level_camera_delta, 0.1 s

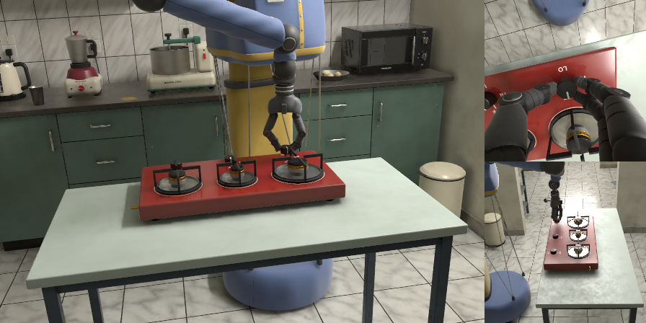R 121 529 1576, 0 100 0, 99 0 -12, 26, tips 0 -25 176, 15 24 178, -15 24 178. Base. Camera 632, -2 34 94, 100 5 0

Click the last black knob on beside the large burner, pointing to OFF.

R499501499501501499485t500517494i500487496m500484495 B500500500
